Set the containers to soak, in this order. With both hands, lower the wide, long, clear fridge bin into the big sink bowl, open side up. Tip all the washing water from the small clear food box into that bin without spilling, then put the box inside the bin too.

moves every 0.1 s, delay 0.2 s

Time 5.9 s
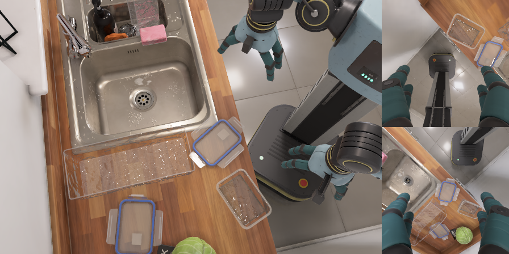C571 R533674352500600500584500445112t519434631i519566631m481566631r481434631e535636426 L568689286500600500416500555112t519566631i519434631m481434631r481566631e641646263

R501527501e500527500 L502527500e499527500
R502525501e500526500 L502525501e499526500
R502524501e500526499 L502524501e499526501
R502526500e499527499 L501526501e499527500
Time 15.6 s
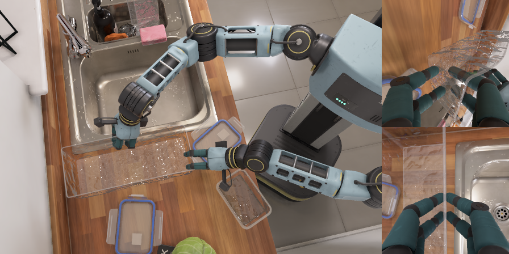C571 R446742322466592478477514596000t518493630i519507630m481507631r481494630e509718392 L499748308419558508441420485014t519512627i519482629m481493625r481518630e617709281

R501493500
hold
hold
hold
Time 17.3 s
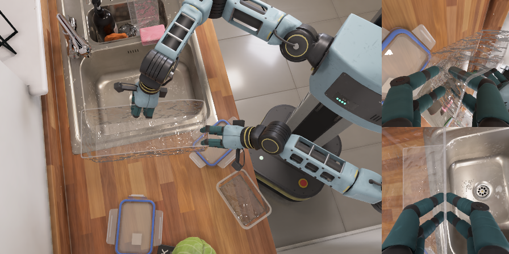C571 R461737346468594485492513599000t518494630i519507630m481507630r481494630e518697419 L511740325425563521435424493013t519512627i519483629m481493625r481518630e620702276

R526501541500507495500 L521495528501508499500
R525502538500506495500 L520495527500507499500
R524503536500506495500 L519495525500507499500m500504498
R523504534500505495500 L518496524500506498500
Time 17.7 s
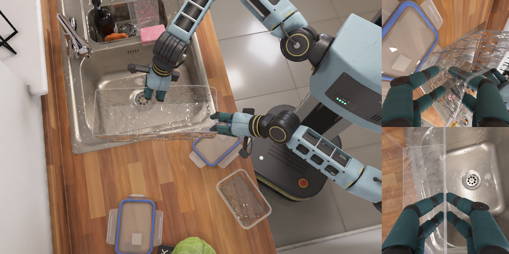C571 R470737360471595487500513599000t518494630i519507630m481507630r481494630e531684429 L519739334429565526432427497013t519512627i519483629m481493625r481518630e621700276

R522506532500505495500t500512494r500520488 L518497524500506499500
R521508531500504494500 L517498524500506498500
R521509530500504493500 L517499524500505497500
R519511529500503493500 L516500523501505497500
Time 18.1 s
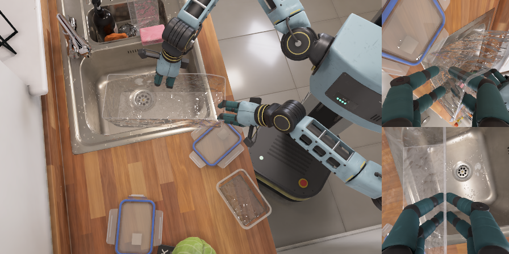C571 R477739371474596489507514599000t518494630i519507630m481507630r481494630e541679436 L524738343433568530429430502013t519512627i519483629m481493625r481518630e620699277

R519512527500503493500 L515502521501504497500e496497506
R516513523500502494500 L513504517501504499500
R513514518500502495500 L511505514500504499500
R509514512 L507508509
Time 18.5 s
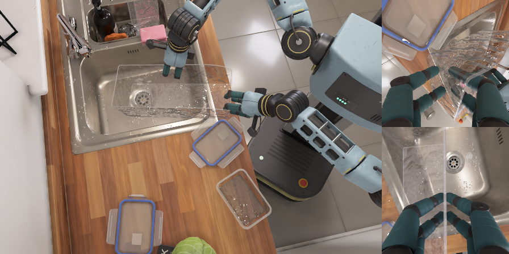C571 R484743382481598489512513598000t518493630i519507630m481507631r481494630e551677440 L530739351440573533424435506013t519512627i519482629m481493625r481518630e618697280

R506513507 L505509505
R503512503 L503510502
R502510501 L503509501m500503499
R502508501500500499500 L502506500r500484493
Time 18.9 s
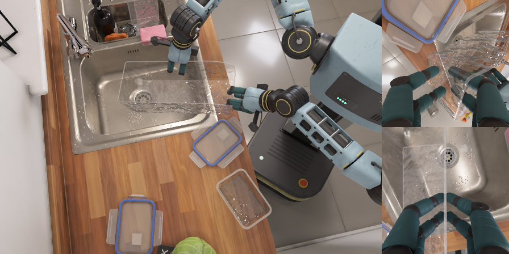C571 R487747385484598489514513598000t518494630i519507630m481507630r481494630e552677441 L532742354443575534423437508013t519512627i519483629m481494625r481518630e617698281

R502505501 L502504500
hold
R501501500
hold
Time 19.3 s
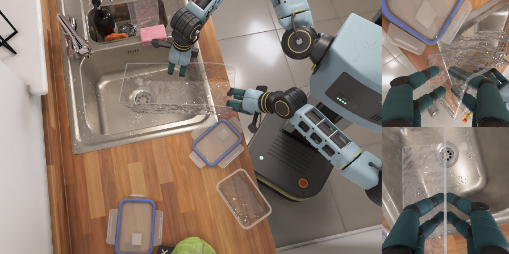C571 R487751386484598490514513598000t518494630i519507630m481507630r481494630e552677440 L532745354443575534423437508013t519512627i519482629m481494625r481518630e617699281

R501500500
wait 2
Rt500518490i500471480m500470480r500529480 L502499500501500502500i500507498m500501499r500492497
Rt500522487i500467475m500466475r500533475 Li500499500m500499500r500501500
Ri500467475 Lt500502500i500498500m500498500r500502500
L502499500500501502500t500505500i500496500m500496501r500503500
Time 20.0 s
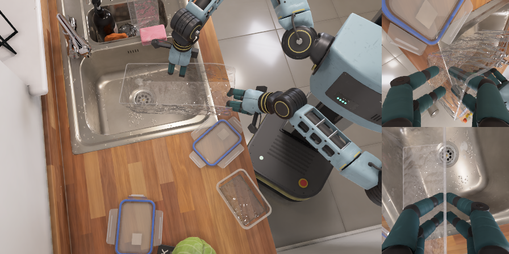C571 R487751385484598489514513598000t518494630i519506630m481507630r481494630e551677440 L532745354443575534422437507013t519512627i519482629m481494625r481518630e617699281

Rm500466474r500533475 L502499500t500513502i500489501m500485503r500510500
Lt500518503i500483502m500480505r500514500
Li500489502m500481505r500514500
Li500495501m500487503r500505500
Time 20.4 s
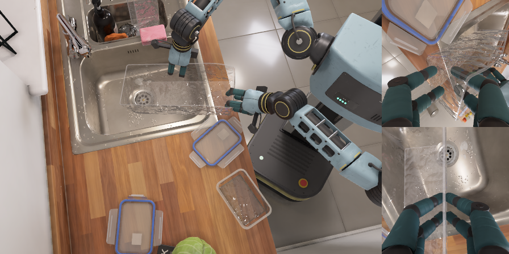C571 R487751386485598490514513598000t518494630i519506630m481506630r481494630e551678440 L532745354442574534423437507030t519521629i519475629m481485627r481526631e617699281

Lm500492501
Lr500498500
L502497500
L503493500
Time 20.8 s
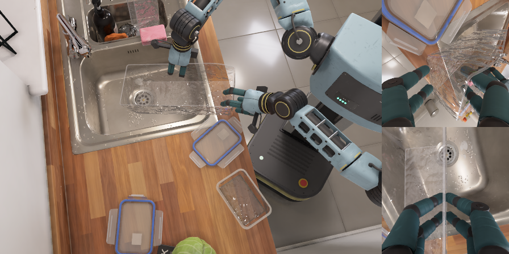C571 R487751386485598490514513598000t518494630i519506630m481506630r481494630e551678440 L532745354442574535423436508049t519532630i519467631m481470631r481535631e617699281

L505487500
L507480500
R500499501500500500500 L509474499
R497501501500499498500 L511470498499500499500
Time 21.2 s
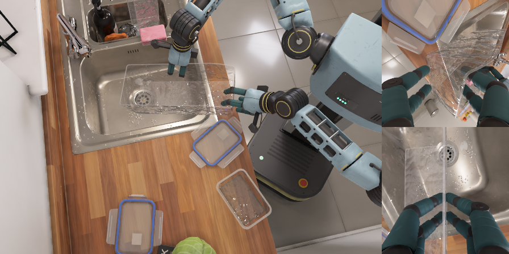C571 R487751386485598490514513598000t518494630i519506630m481506630r481494630e551678440 L532744354442574535423436508049t519532630i519467631m481468631r481534631e618699280

R491504503500498495500 L515473493497499497500
R483508504499497492500 L521478486494498493500
R477512506499497489500 L528487477489498488500
R474515506499496487500 L536498469485497484500
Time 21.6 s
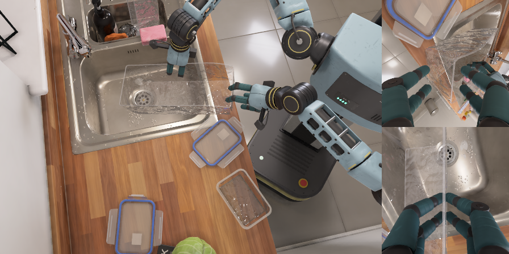C571 R486752386488599489513512598000t518494630i519506630m481506630r481494630e549678440 L535735353443575533423437508049t519532630i519467631m481468631r481534631e619694279

R473519506499496487500 L541507464483497481500
R473522506499496487500 L544514462482496480500
R473526506499496487500 L546519461482496480500
R473528505500496487500 L546523462482496480500
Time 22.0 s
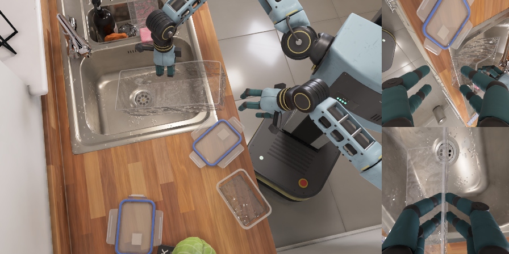C571 R476758388505599488510511599000t518494630i519506630m481506630r481494630e535686434 L547734342456588518413453514049t519532630i519467631m481467631r481533631e624687275

R474528505500496488500 L546525462483497480500
R474526505500495490500 L546526463483497480500
R474520506500494493500 L546526463483497481500
R472513508500493497500 L547525464483497481500
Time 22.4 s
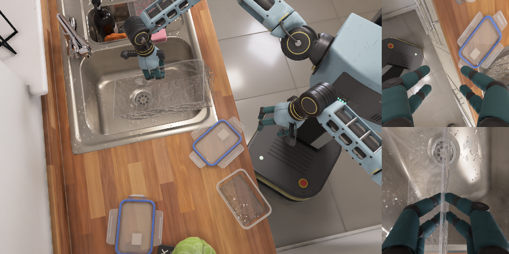C571 R468766390519597488508511599000t518494630i519506630m481506630r481494630e525694427 L560740331473596501405473517049t519532630i519467631m481467631r481533631e627684274

R471508509501493499500 L547523464483498481500
R470504509501493501500 L546521466484498482500
R474504508501493503500 L540518470486498484500
R479505506500493505500 L531513477489498487500
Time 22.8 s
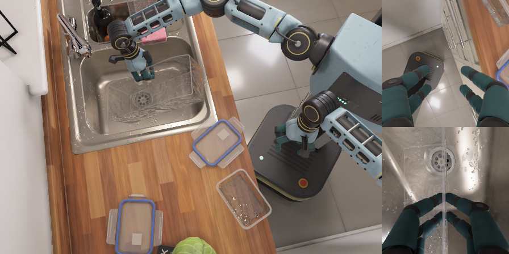C571 R457772392526596490500511599000t518494630i519506630m481506630r481494630e515706415 L578750317496598480401499517049t519532630i519467631m481467631r481533631e630682271

R484507504500494508500 L521509485492499491500
R490508501499495511500 L512505492
R494510500499496513500
R498511499498497513500
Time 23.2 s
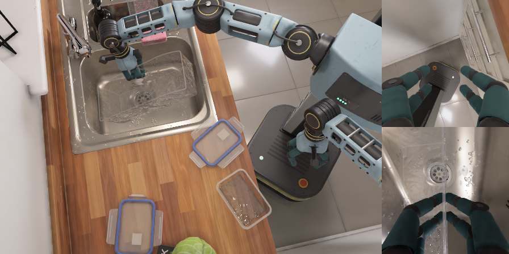C571 R450773394522597491493511599000t518494630i519506630m481507630r481494630e513710410 L587754309508595469402513514049t519532630i519467631m481467631r481533631e631682271

R500512499498497513500
R502513499497498514500
R503513499497499514500
R504514500497499514500
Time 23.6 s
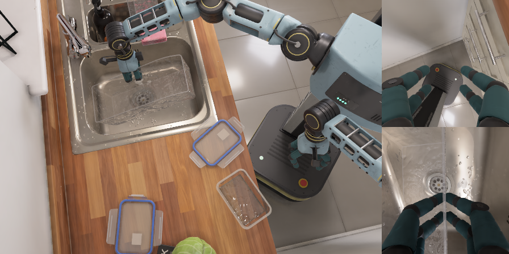C571 R447778394507599490486511598000t518494630i519506630m481506630r481494630e516705417 L588754309510594467402515514049t519532630i519467631m481467631r481533631e631682271

R505514501497500513500
R505515502497500513500
R505515501496500513500
R505514501497500512500i500468476r500534474e508495509
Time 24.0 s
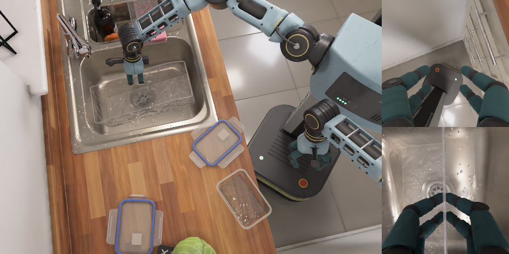C571 R447783393490599486483512598000t518494630i519506630m481507630r481494630e520699422 L588754309510594467402515514049t519532630i519467631m481467631r481533631e631682271

R505511501497500511500
R505508501498500509500
R504506501498500507500
R503503501
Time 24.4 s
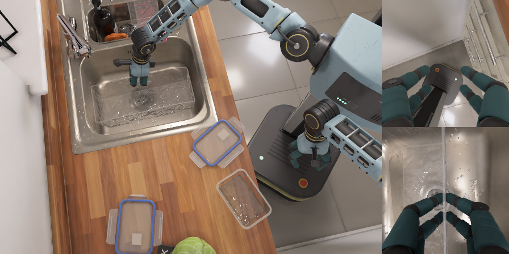C571 R448788394475595483481513597000t518494630i519506630m481507630r481494630e524696426 L588754309510594467402515514049t519532630i519467631m481467631r481533631e631682271

R503501500499501502500
hold
R502499500
hold
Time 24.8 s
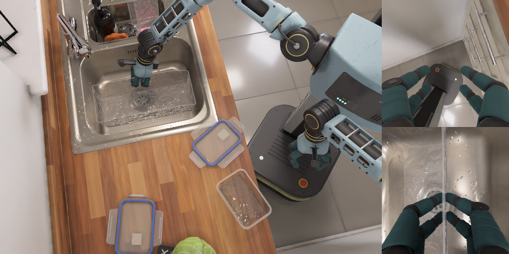C571 R448790394468593481480513597000t518494630i519506630m481507630r481494630e525694427 L588754309510594467402515514049t519532630i519467631m481467631r481533631e631682271

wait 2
R502499500500500500500t500517491i500475484m500473482r500527482
Rt500506497i500491495m500490495r500510495
Rt500499500i500501500m500501500r500499500
Rt500497500i500503500m500503500r500497500
Rt500495500i500504500m500504500r500495500
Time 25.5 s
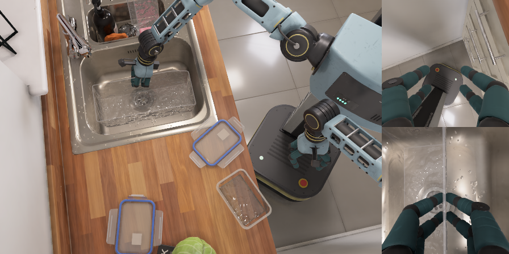C571 R449791394468593481480513597000t518493630i519508630m481508631r481493631e525694427 L588754309510594467402515514049t519532630i519467631m481467631r481533631e631682271

Rt500482500i500517500m500517500r500482500
Ri500517500m500517500
Rt500489500i500512500m500512500
Ri500505500
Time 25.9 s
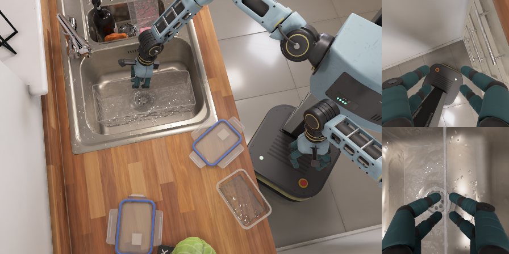C571 R449790394468593481480513597027t518478631i519521631m481521631r481479631e525694427 L588754309510594467402515514049t519532630i519467631m481467631r481533631e631682271

Rr500498500
R501498500
R501493500
R501486500
R501476500
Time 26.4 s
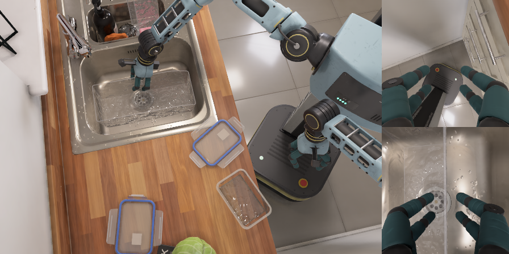C571 R449790394468593481480513597035t518474631i519525631m481526631r481474631e525695427 L588754309510594467402515514049t519532630i519467631m481467631r481533631e631682271

R501468500
R501463500
R502463500
R502468500
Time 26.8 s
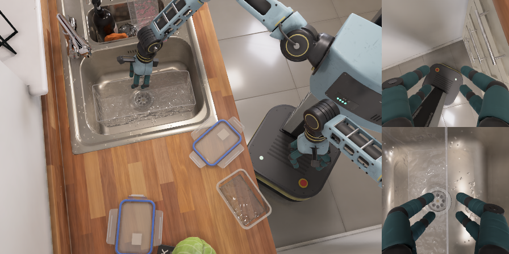C571 R449784394468593481480513597035t518474631i519525631m481526631r481474631e526692428 L588754309510594467402515514049t519532630i519467631m481467631r481533631e631682271

R501475500
R501484501
hold
hold
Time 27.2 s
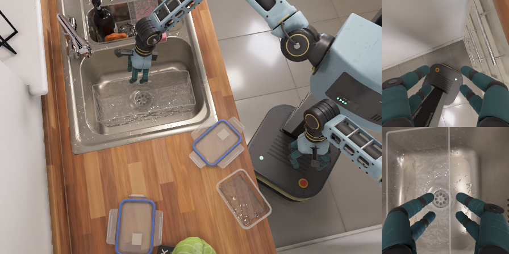C571 R449773394468593481480513597035t518474631i519525631m481526631r481474631e530687430 L588754309510594467402515514049t519532630i519467631m481467631r481533631e631682271

hold
hold
R501498500 L502498500
R501494500e499497500 L502494500e499493502
R501488500e499491500 L501489500e499487502
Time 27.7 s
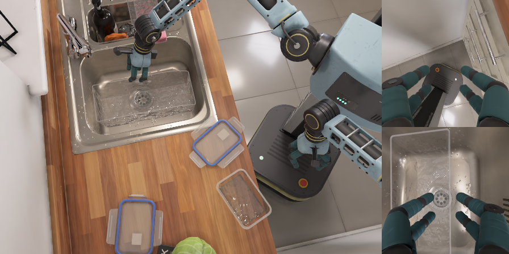C571 R449772394468593481480513597035t518474631i519525631m481526631r481474631e530687430 L588754309510594467402515514049t519532630i519467631m481467631r481533631e631682271

R502481500e499484500 L501482501e499481502
R502476501e500478500 L501476501e499477501
R502470501e500474500 L502470501e500473501
R502467500e500472500 L502468500e500471501
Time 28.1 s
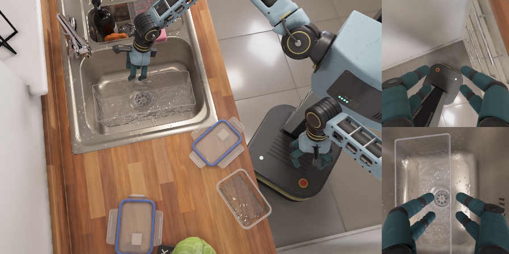C571 R449768394468593481480513597035t518474631i519525631m481526631r481474631e530684430 L588750309510594467402515514049t519532630i519467631m481467631r481533631e631678271

R501467500e500472500 L502468500e500471501
R501469500e499473500 L501470500e499472501
R501469500e499473500 L501470500e499472501
R501471500e499473499 L501472500e499473501
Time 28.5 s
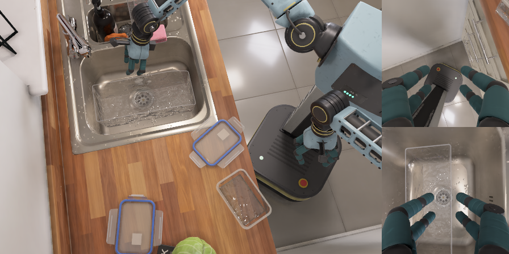C571 R449757394468593481480513597035t518474631i519525631m481526631r481474631e531675431 L588740309510594467402515514049t519532630i519467631m481467631r481533631e631669271

R502473500e499475499 L502474500e499474501
R502475500e499476499 L502475500e499475501
R502474500e499476500 L502474500e499475501
R501474500e499476500 L501474501e498475501
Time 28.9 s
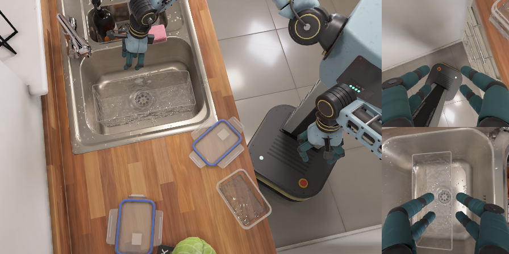C571 R449748394468593481480513597035t518474631i519525631m481526631r481474631e531666431 L588731309510594467402515514049t519532630i519467631m481467631r481533631e631660271

R501472500e499475500 L501473501e498474501
R501472500e499474499 L501473501e498473501
R502472500e499473499 L502473500e499473501
R502473500e499474499 L502473500e499474501
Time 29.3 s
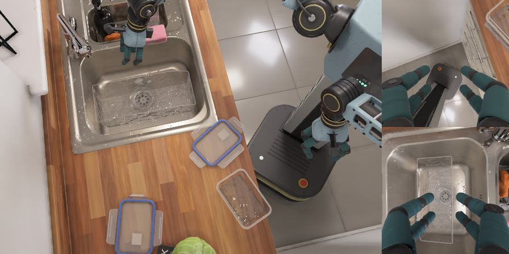C571 R449739394468593481480513597035t518474631i519525631m481526631r481474631e531657431 L588722309510594467402515514049t519532630i519467631m481467631r481533631e631651271

R502472500e499475500 L502473500e499474501
R502472501e499475500 L502473500e499474501
R501473501e499475500 L502473500e499474501
R501473501e499475499 L502473500e499474501
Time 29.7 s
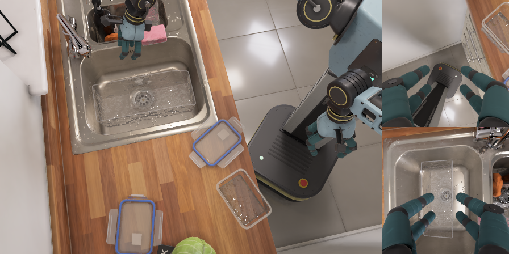C571 R449730394468593481480513597035t518474631i519525631m481526631r481474631e531648431 L588713309510594467402515514049t519532630i519467631m481467631r481533631e631642271

R502475500e498476499 L501475500e498475501
R502478500e497477499 L501479500e497476501
R502484500e497483499 L501486501e497482501
L502492501
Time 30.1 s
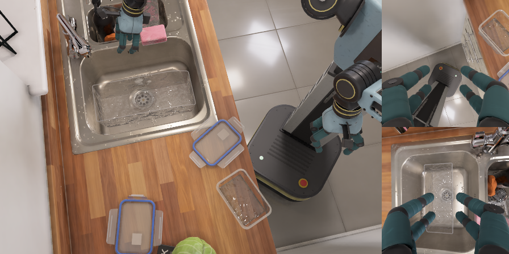C571 R449722394468593481480513597035t518474631i519525631m481526631r481474631e531639431 L588705309510594467402515514049t519532630i519467631m481467631r481533631e631634271

hold
hold
hold
hold
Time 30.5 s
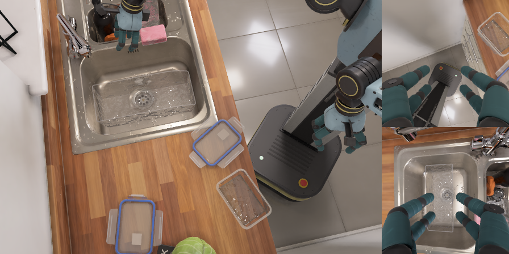C571 R449720394469593481480513597035t518474631i519525631m481526631r481474631e530635431 L588702309510594467402515514049t519532630i519467631m481467631r481533631e631629271

R504502496499500499500t500498500i500503500m500502500r500498500
R507506491498500498500
R511514482497499497500
R515520474495499495500
R520525465493499494500
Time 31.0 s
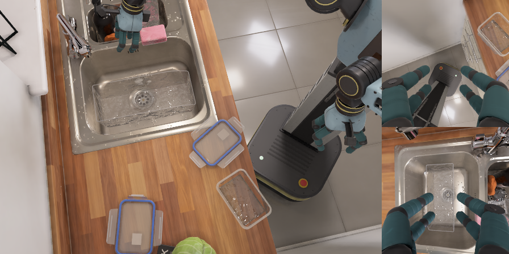C571 R449720393469593480480514597038t518473631i519527631m481527631r481473631e530635430 L588702309510594467402515514049t519532630i519467631m481467631r481533631e631629271

R524528458492499492500
R528528453491498491500
R530526450491497491500
R532522448492497491500
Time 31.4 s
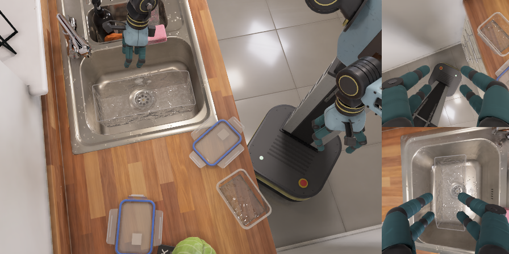C571 R455728382476593474481522596039t518472631i519528631m481528631r481472631e527638428 L588702309510594467402515514049t519532630i519467631m481467631r481533631e631629271

R534517446492496491500
R536512445492496491500
R537507445493495491500
R538504446493495492500
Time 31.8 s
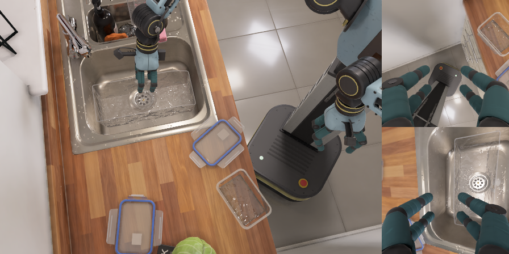C571 R465737365487592464480533592040t518472631i519528631m481528631r481472631e523644425 L588702309510594467402515514049t519532630i519467631m481467631r481533631e631629271

R538501446494494492500
R540499446494494492500
R541499447495493493500
R542498448495493493500
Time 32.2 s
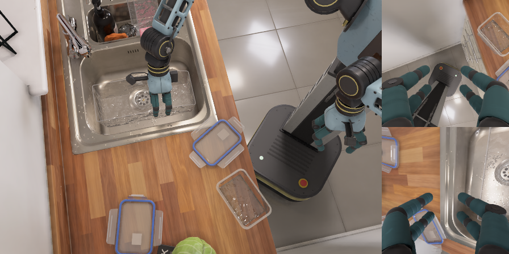C571 R478739344499590456479543588040t518472631i519528631m481528631r481472631e518650420 L588702309510594467402515514049t519532630i519467631m481467631r481533631e631629271

R544499449496492494500
R545498450496491494500
R547499451497491495500
R548499452498490496500
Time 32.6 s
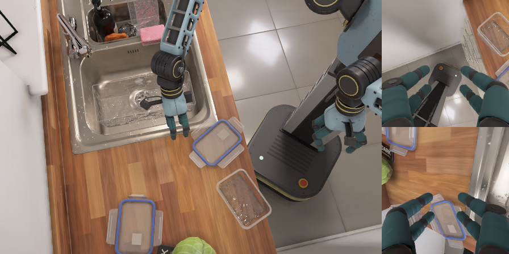C571 R492739326510587452475549584040t518472631i519528631m481528631r481472631e515657414 L588702309510594467402515514049t519532630i519467631m481467631r481533631e631629271

R550499454499489497500
R551500457500488498500e492522467
R551501460501488500500
R548503465502488502500
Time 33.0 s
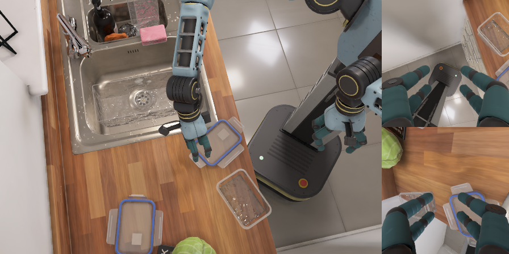C571 R506739312519586452469551580040t518472631i519528631m481528631r481472631e513664408 L588702309510594467402515514049t519532630i519467631m481467631r481533631e631629271

R543504472503489503500
R533505480503491503500
R524505486502494502500
R514503493501496502500
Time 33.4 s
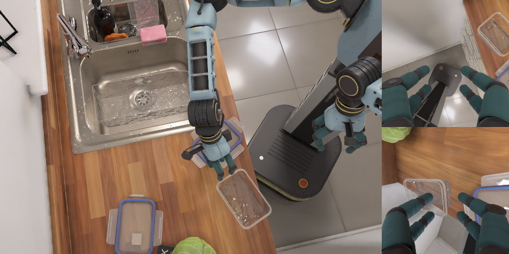C571 R521740300525587457458549576040t518472631i519528631m481528631r481472631e511670397 L588702309510594467402515514049t519532630i519467631m481467631r481533631e631629271

hold
hold
R502500500500500500500
hold
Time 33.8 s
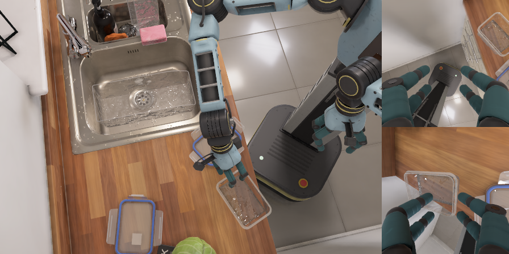C571 R527742296525588461452547574040t518472631i519528631m481528631r481472631e511673392 L588702309510594467402515514049t519532630i519467631m481467631r481533631e631629271

hold
R502505500
R502512499
R502521499
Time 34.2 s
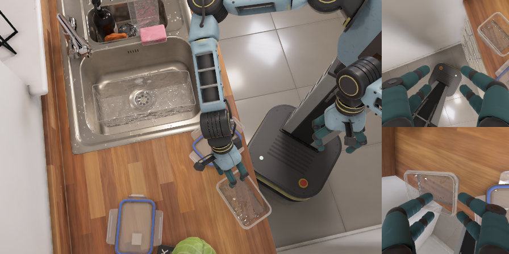C571 R527742296525588461452547574040t518472631i519528631m481528631r481472631e511673392 L588702309510594467402515514049t519532630i519467631m481467631r481533631e631629271

R502526498
R502527499
R502525500t500504500i500496500m500496500r500504500
R502520501t500506499i500491498m500490498r500510498
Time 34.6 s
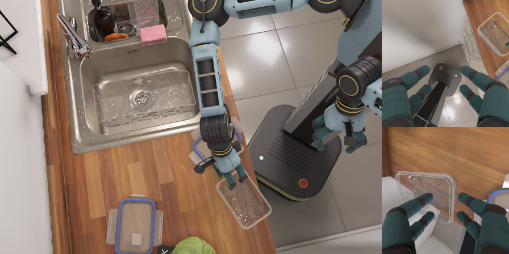C571 R527749295525588461452547574040t518472631i519528631m481528631r481472631e511676390 L588702309510594467402515514049t519532630i519467631m481467631r481533631e631629271

R501515501t500503500i500497500m500497500r500503500
R501509500t500507498i500489497m500488497r500511497
Rt500499501i500501501m500502501r500498501
hold
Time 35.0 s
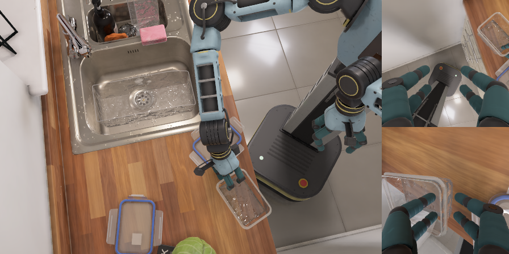C571 R528756295525588461452547574027t518478630i519521630m481521630r481479630e513679388 L588702309510594467402515514049t519532630i519467631m481467631r481533631e631629271

Rt500502502i500499502m500498502r500501502
Rm500496501
Rt500505500m500495500
Rt500506500i500495500m500494500r500505500
